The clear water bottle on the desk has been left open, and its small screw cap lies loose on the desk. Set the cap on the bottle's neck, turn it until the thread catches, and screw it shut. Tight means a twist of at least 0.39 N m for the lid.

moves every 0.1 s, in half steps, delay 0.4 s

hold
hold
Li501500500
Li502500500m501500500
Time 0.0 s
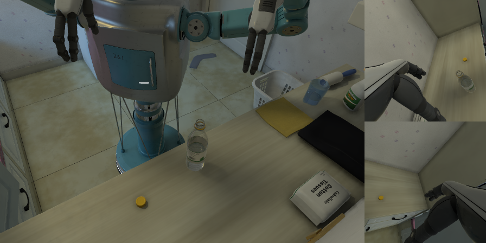C548 R446578379500600500479500402096t515488623i521606624m504606625e387559426 L545587385500600500521500598096t515512623i523394624m506394625e588589443

Li502500500m502500500
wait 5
R500506498 L500506498
R499522496e498520493 L499520498e500516500
R499540496e495538486 L499538496e499534498
R499554496502500500500e494548484 L499552496502500500500e500552492
R499550498e493544486 L500552498e499556485
R500546500e493542486 L500548500e499556485
R501540502e495540486 L500540502e499550485
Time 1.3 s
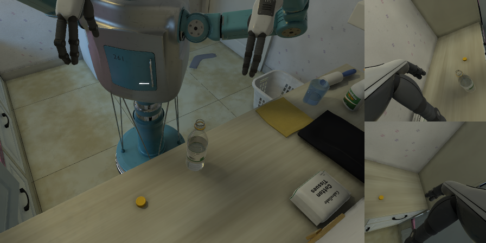C548 R446583378500600500479500402096t515488623i521606624m504606625e387563424 L544591385500600500521500598096t515512623i523394624m506394625e588593443

R501536502e497538487 L500536502e499546487
R501524504e500532492 L501524504e497532497
R502508507498500500500e502518499 L501510504498500500500e499512506
L501500504
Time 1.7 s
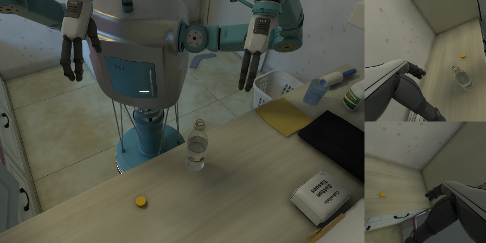C548 R446593378500600501479501402096t515488623i521606624m504606625e385572421 L544601384500600501521499598096t515512623i523394624m506394625e588605440

hold
R500502500
hold
L499502498t500499500i501503501m500501500
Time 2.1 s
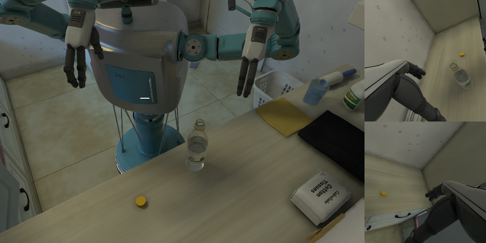C548 R446596379500600500479500402096t515488623i521606624m504606625e386576420 L545604385500600500521500598096t515512623i523394624m506394625e588609440

L481508487t500494501i501510501m500507500
L456518471t500489501i500514501m500512500
L430528458t500485501i500512500m500512500
L415534452t500487500i500511500m500512500
